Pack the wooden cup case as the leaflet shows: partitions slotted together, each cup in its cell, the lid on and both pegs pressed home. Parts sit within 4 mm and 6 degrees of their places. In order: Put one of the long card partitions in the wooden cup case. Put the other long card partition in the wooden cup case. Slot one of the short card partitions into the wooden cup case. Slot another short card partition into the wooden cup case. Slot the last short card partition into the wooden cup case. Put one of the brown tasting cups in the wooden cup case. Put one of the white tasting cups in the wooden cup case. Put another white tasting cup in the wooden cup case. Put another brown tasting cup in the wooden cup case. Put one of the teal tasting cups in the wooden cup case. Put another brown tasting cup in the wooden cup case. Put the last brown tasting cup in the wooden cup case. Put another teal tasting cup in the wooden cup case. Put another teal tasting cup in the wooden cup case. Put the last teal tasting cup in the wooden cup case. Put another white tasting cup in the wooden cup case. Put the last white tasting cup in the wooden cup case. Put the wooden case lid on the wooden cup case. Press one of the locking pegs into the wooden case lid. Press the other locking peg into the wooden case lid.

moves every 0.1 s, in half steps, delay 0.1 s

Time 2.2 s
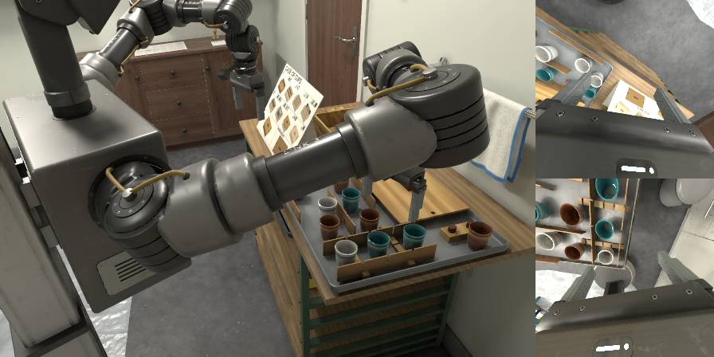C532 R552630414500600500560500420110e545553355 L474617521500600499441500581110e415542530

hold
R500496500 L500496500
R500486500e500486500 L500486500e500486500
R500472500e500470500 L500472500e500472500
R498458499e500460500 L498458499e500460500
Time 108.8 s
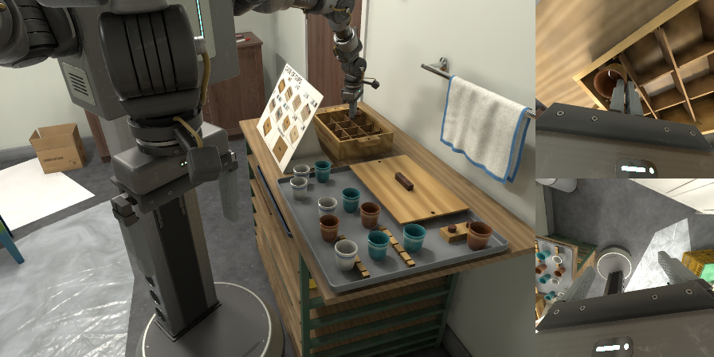C532 R470579333500600500431500428110e411502330 L571668620506599509450510414005e543552576

hold
hold
L500500500500500500515
L500500500500500500510
hold
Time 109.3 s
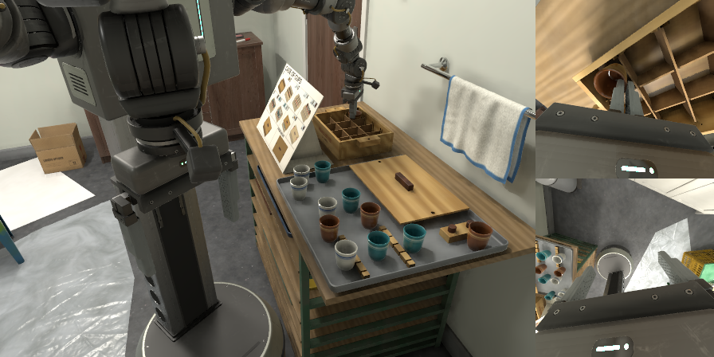C532 R470579333500600500431500428110e411502330 L572668620506599509450510414009e543552576

hold
hold
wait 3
L500490500
L498478499
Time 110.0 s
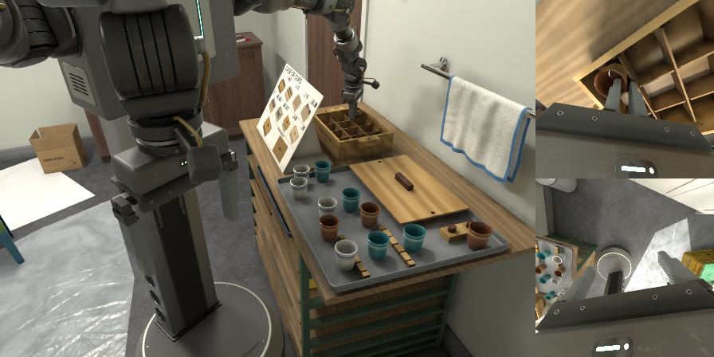C532 R470579333500600500431500428110e411502330 L572668620506599509450510414015e543552576

L498468499
L501460498
L501454496
L498450491
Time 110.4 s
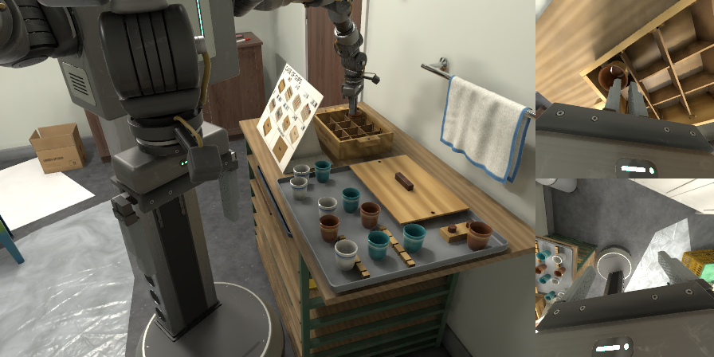C532 R470579333500600500431500428110e411502330 L571662619506599509450511414015e543544578

L498458470
Re498500499 L501470448e488450513
L503484428
L504494418
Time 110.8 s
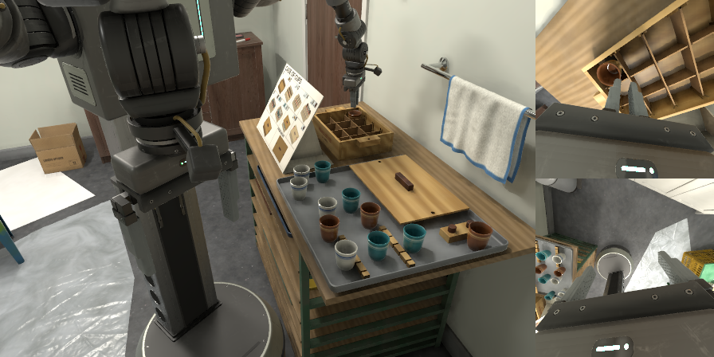C532 R470579333500600500431500428110e411502330 L571653613506599509450510414015e540531582

L504500407
L501502406500500500504
L497500403
L497498403
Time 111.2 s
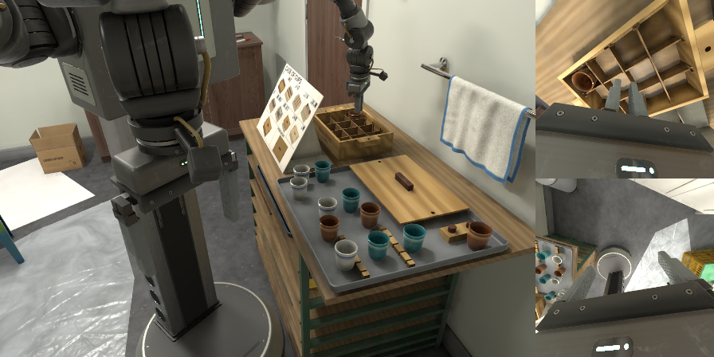C532 R470579333500600500431500428110e411502330 L572653594506599509450511414015e539527583

L499498399
L500500402
L502502401
L502502402
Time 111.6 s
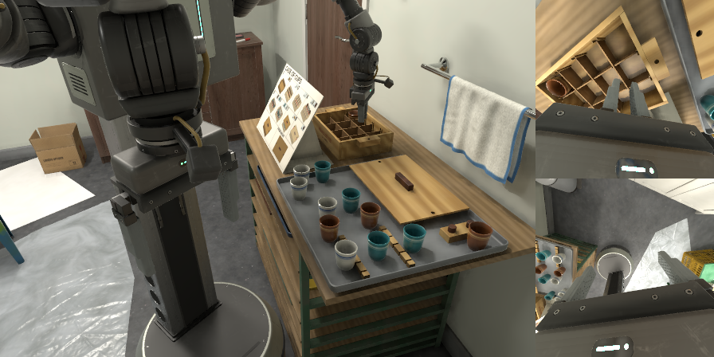C532 R470579333500600500431500428110e411502330 L572652570506599509450511414019e542530581

L499500404
L497498405499500502503
L491498403
L487498404500500500500
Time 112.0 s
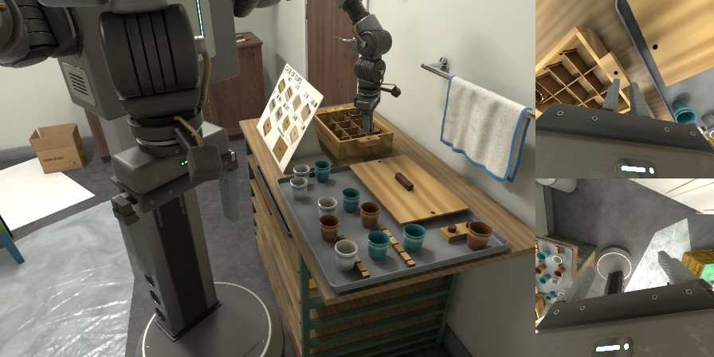C532 R470579333500600500431500428110e411502330 L572652552506599509450510414019e545535577

L480500404500500500496
L473502409
L465504413
L459504413
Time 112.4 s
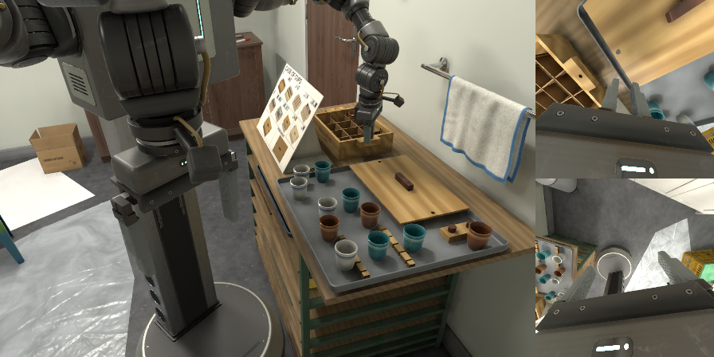C532 R470579333500600500431500428110e411502330 L568652531506599509450510414018e551543570

L450506414e529540446
L445504417e528540440
L444504421e528544435
L445506425500500500505
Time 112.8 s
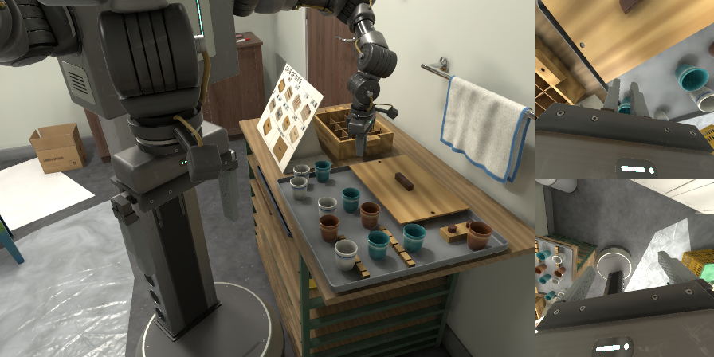C532 R470579333500600500431500428110e411501330 L557653513506599509450510414018e557552559

L447502426
L448502428e526528414
L452502431e528516404
L455500434e526508399
